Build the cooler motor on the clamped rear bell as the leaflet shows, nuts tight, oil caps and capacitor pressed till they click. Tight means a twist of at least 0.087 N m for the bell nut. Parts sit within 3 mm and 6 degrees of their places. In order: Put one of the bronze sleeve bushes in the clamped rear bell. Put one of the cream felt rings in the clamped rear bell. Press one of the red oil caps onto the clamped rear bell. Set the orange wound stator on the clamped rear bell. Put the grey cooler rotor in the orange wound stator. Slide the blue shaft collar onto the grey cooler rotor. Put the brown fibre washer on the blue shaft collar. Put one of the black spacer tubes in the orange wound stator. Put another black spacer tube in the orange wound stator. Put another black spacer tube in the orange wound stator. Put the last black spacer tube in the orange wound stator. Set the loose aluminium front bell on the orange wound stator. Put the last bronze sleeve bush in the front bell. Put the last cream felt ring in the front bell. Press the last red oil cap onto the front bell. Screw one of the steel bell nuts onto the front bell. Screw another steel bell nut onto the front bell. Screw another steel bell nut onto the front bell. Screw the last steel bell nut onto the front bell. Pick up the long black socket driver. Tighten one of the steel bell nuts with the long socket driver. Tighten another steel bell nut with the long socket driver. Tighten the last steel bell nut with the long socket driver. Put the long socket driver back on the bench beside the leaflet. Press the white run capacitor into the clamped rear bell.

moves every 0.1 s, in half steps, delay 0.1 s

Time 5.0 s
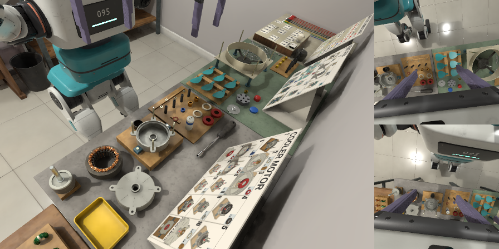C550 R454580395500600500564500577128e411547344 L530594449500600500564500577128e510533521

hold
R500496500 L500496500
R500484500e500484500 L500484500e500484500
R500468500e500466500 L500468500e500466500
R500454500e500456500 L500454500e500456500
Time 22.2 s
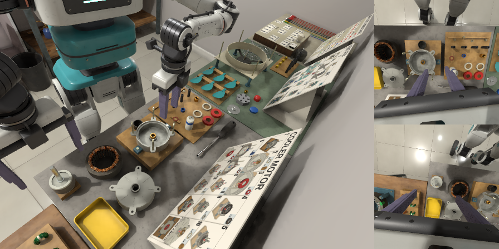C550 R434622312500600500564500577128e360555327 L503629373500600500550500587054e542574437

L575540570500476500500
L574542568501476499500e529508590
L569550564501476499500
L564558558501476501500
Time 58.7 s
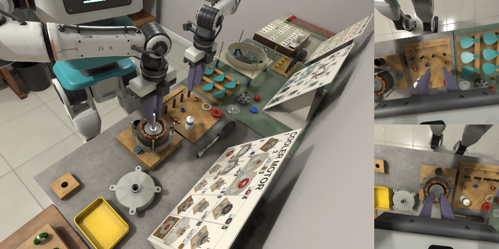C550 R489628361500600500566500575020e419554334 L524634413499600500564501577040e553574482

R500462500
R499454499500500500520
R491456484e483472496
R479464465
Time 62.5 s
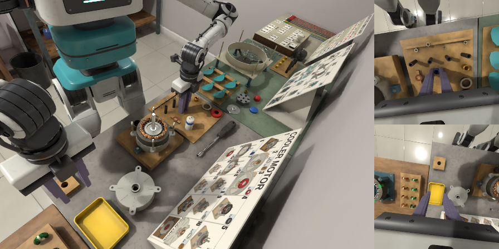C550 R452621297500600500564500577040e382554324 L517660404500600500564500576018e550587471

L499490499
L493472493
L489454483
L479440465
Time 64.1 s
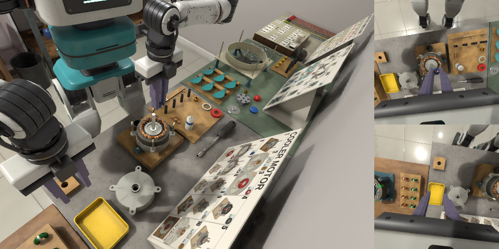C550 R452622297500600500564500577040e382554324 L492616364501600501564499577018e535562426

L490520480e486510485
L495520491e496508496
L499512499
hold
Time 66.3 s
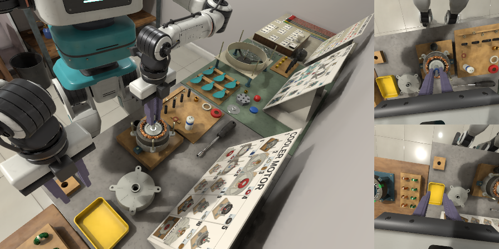C550 R452621297500600500564500577040e382554324 L489631360500600500564500576018e531568422

L500540500
L500522500
L500508500500500500515
L500502500500500500509
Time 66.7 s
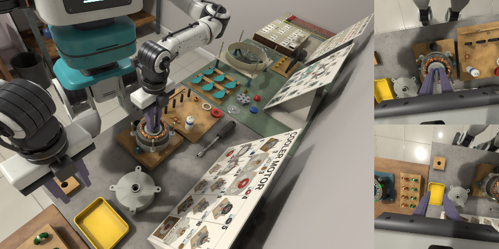C550 R452621297500600500564500577040e382554324 L489638360500600500564500577018e531573423

hold
hold
hold
hold
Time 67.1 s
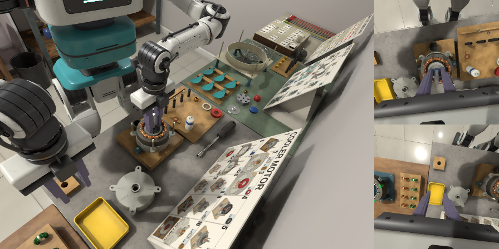C550 R452621297500600500564500577040e382554324 L489639360500600500564500577027e531573423

L500496500
L500486500
L500472500
L500454500
L500438500e501466499
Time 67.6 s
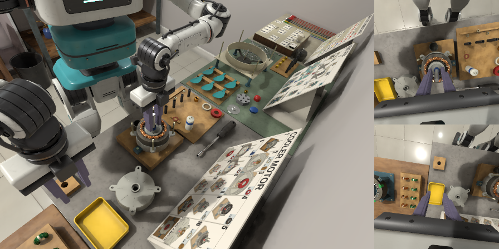C550 R452621297500600500564500577040e382554324 L489636360500600500564500576027e531572422

L500430500e502458496
L501432501501500501509
L508448512
L516464523500500500500
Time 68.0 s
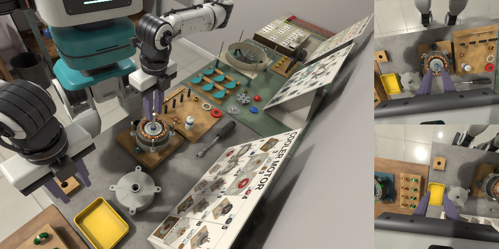C550 R452622297500600500564500577040e382555324 L490621361500600500564500577027e531564422

L528496542
L537524555
L540552558
L536568554
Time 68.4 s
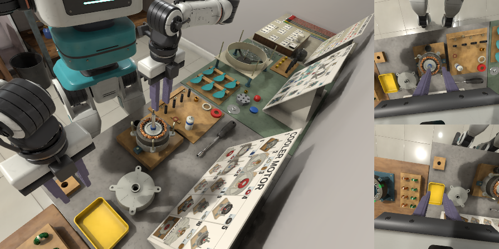C550 R452621297500600500564500577040e382555324 L495619369500600500564500577036e538564430

L532578549
L532580547e526534555
L531582545e522530553
L528580542
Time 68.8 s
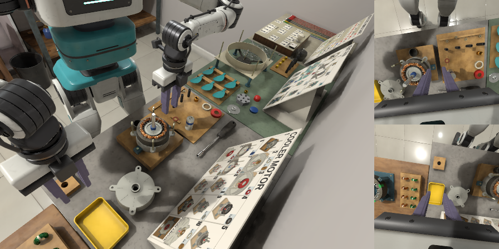C550 R452621297500600500564500577040e382554324 L503636380500600500564500577036e545572442

L524572535
L520560528
L513544520
L508530512
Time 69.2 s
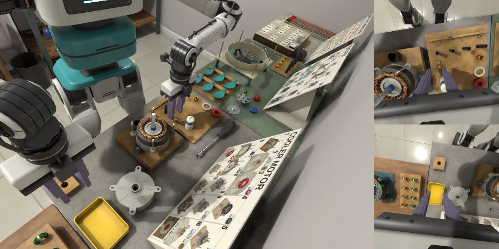C550 R452622297500600500564500577040e382554324 L508651388500600500564500576036e548579451

L504514504
hold
hold
L499514499
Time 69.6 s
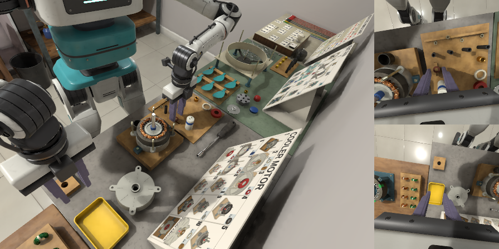C550 R452621297500600500564500577040e382554324 L509655390500600500564500576036e548581453

L497526500
L499522501
hold
hold
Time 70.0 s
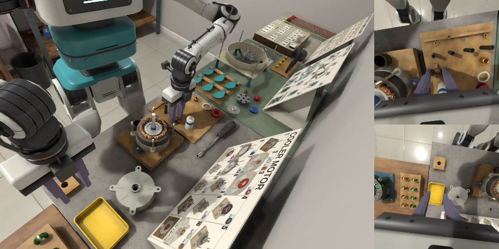C550 R452621297500600500564500577040e382554324 L509659390500600500564500577036e548583453

L500500500500500500479
hold
hold
hold
hold
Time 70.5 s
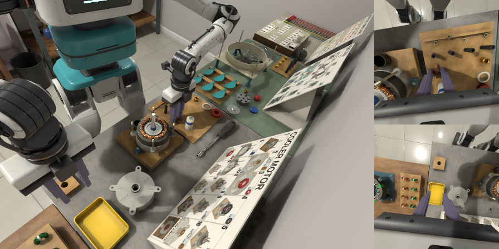C550 R452621297500600500564500577040e382554324 L509659390500600500564500577023e548583453

hold
L500498500
L500492500
L499480499
L493456490
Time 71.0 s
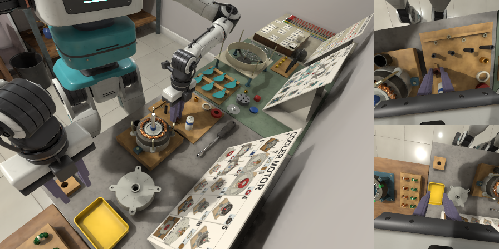C550 R452621297500600500564500577040e382554324 L509658390500600500564500577023e548583453

L487432480
L476418465e492460456
L468414453500500500500e484454441
L465412448
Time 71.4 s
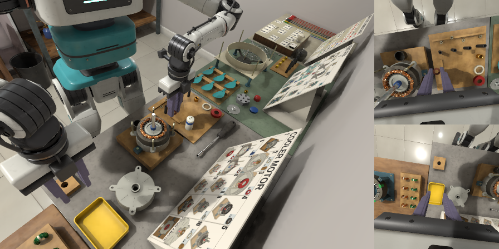C550 R452621297500600500564500577040e382554324 L505643384500600500564500577023e547577448

L464414446
L463416445
L461420443
L460438442
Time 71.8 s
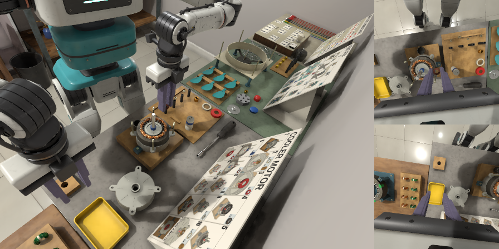C550 R452621297500600500564500577040e382554324 L497624372500600500564500576023e541568434

L463462445
L472494458
L484518474
L492522488
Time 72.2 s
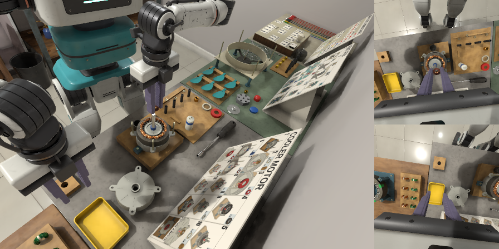C550 R452621297500600500564500577040e382554324 L490618361500600501564499576023e532563423

L499514496
L500506500
hold
hold
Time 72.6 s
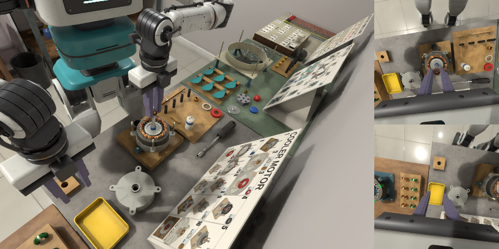C550 R452621297500600500564500577040e382554324 L489621361500600500564500576023e531564422

hold
L500506500
L500510500
L500510500
L501508499
L501508499
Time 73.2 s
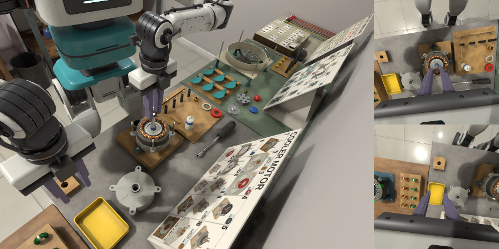C550 R452621297500600500564500577040e382554324 L489622361500600500564500576023e531565422

L500506500
L500504500
hold
hold
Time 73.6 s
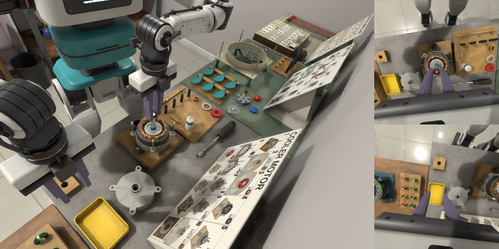C550 R452621297500600500564500577040e382554324 L489624360500600500564500576023e531566422

hold
L500514500
L500532500
L499546501e501514501
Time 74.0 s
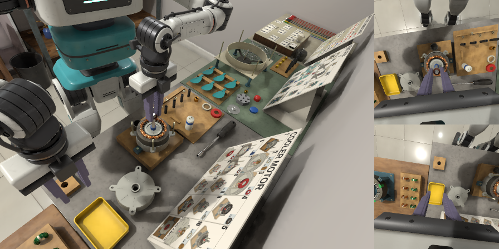C550 R452621297500600500564500577040e382554324 L489626360500600500564500576023e531567422

L500548500e503520506
L500540500e500520503
L500530500
L500518500
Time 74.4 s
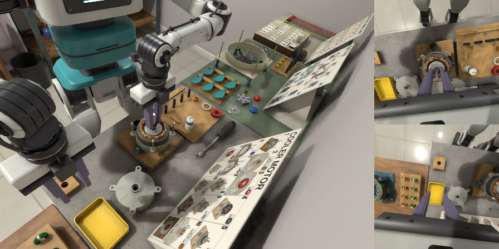C550 R452621297500600500564500577040e382554324 L489635361500600500564500576023e531571422

L500506500500500500515
L500502500500500500509
hold
hold
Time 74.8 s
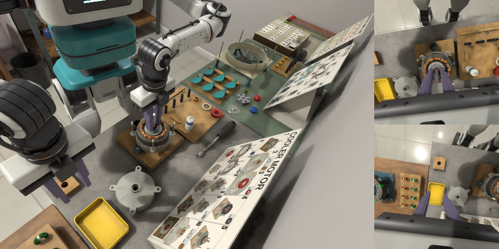C550 R452621297500600500564500577040e382554324 L489637360500600500564500576024e531572423

hold
hold
L500496500
L500478500
L500452500
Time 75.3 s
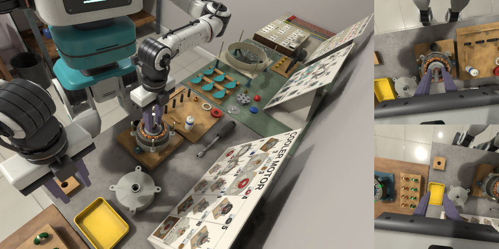C550 R452621297500600500564500577040e382554324 L489636360500600500564500576032e531572423

L500426500
L500412503500500500492
L504430516
L510462534500502500500
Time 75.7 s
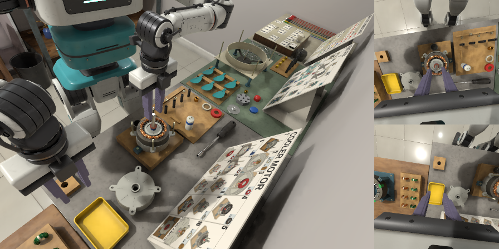C550 R452621297500600500564500577040e382554324 L489620361500600499564501576031e532565422

L516498562501504501500e538496541
L521528582e547514560
L522552589500504500500
L520566584
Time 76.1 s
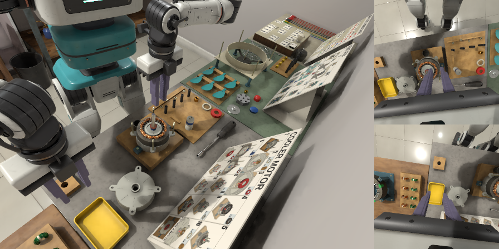C550 R452621297500600500564500577040e382554324 L493621375500600499566501575024e539564431

L519576577503504500500
L517582569503504500500
L513580559503504500500
L511570550501504501500
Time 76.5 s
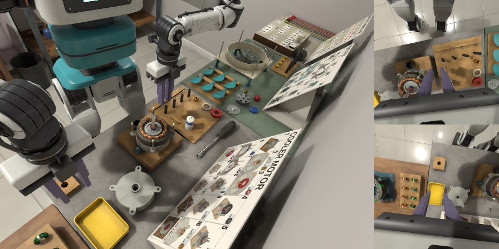C550 R452622297500600500564500577040e382554324 L497638392500600500568500573024e547573446

L508552536
L506534521
L502516509
hold
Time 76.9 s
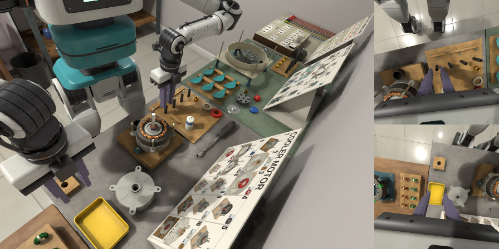C550 R452621297500600500564500577040e382554324 L499648398499600500569501572024e549579455

hold
L500508500501500499500
L500518500
L499522501
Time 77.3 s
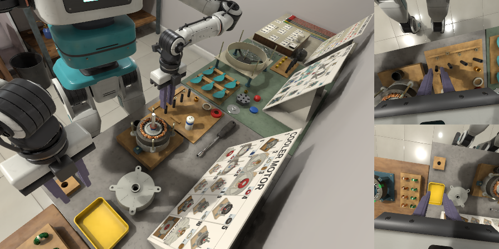C550 R452621297500600500564500577040e382554324 L499650399500600501569500572024e549580455

L500518500499500499500
L500510500
L500504500
L500502500
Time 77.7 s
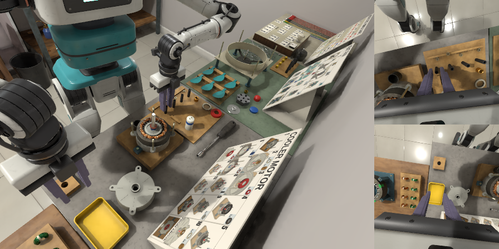C550 R452621297500600500564500577040e382554324 L499653399501600500569500572024e548582455

L500502500500500500483
Le503492497
hold
hold
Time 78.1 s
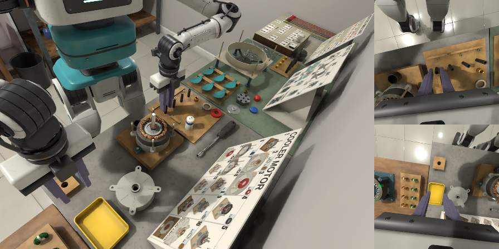C550 R452622297500600500564500577040e382554324 L498654399501600500569500572013e548581454

hold
hold
L501498501
L500488500
L500476500
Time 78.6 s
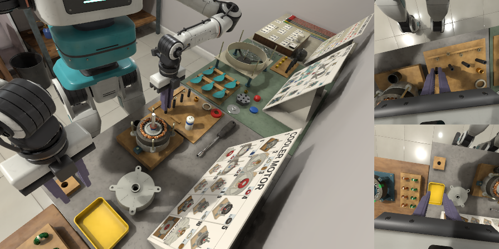C550 R452621297500600500564500577040e382554324 L499653399501600500569500572011e548581454

L500462500
L500450497500502500500
L498434480501508501500
L493422460501514501500
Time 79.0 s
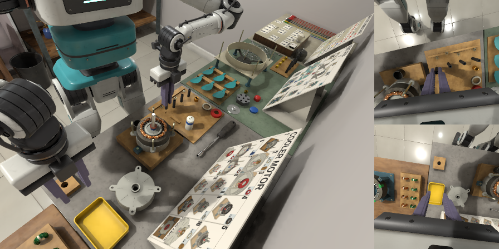C550 R452621297500600500564500577040e382554324 L499645398501600500570500572011e549577454

L491422440501516499500
L490424427501516499500
L488426422500516500500
L488428419497518500500
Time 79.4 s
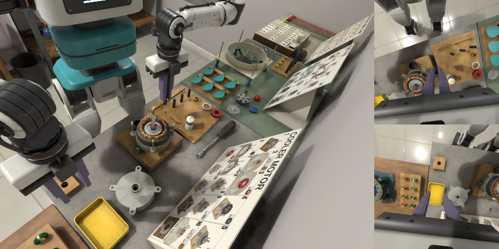C550 R452621297500600500564500577040e382554324 L497631389501600501577499564011e546569442

L488432416499518499500
L487440412500518500500
L486462405497516500500
L486488399497516500500e439480437
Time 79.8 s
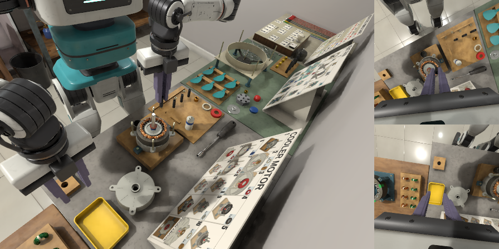C550 R452621297500600500564500577040e382554324 L494615370500600501584499554011e536561427

L487518403497516500500e437492441
L489540415496516498500
L494550443496514498500
L498550472499508499500
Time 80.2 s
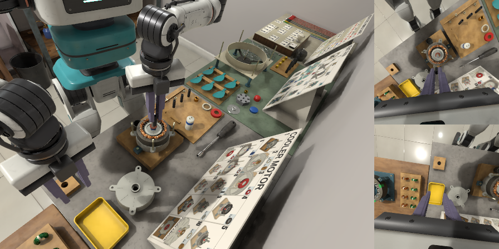C550 R452622297500600500564500577040e382554324 L491615348500600501591500541011e523559414

L500534489497504500500
L502516496
hold
hold
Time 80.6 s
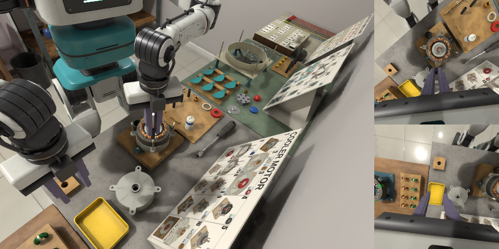C550 R452622297500600500564500577040e382554324 L491622344500600500593500537011e520563412

hold
L499502501
L499504501
L500506500
L500508500
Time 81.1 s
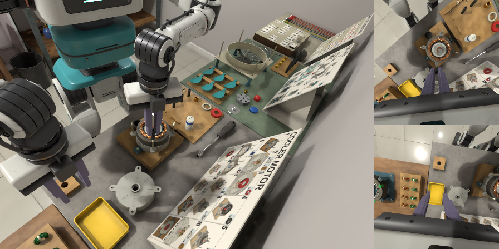C550 R452621297500600500564500577040e382554324 L491623344500600500593500537011e520563413

L500508500
L500508500
L500508500
L500508500
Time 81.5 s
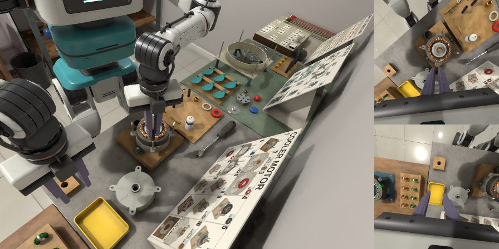C550 R452621297500600500564500577040e382554324 L491625344500600500593500537011e520564413

L500506500
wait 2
L500500500
hold
L500508500
